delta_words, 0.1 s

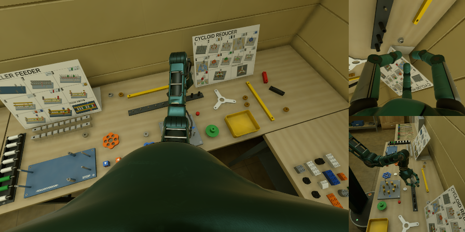R 48 637 562, 6 77 64, -25 -61 76, 27, tips 0 -22 152, 19 11 152, -19 11 153. Base. Camera 792, 0 88 48, 100 0 0

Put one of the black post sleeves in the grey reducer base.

R right 4 down 2 away 9 cw 18 tipleft 14 open 1t500501500i499500500m500500500 B500500500
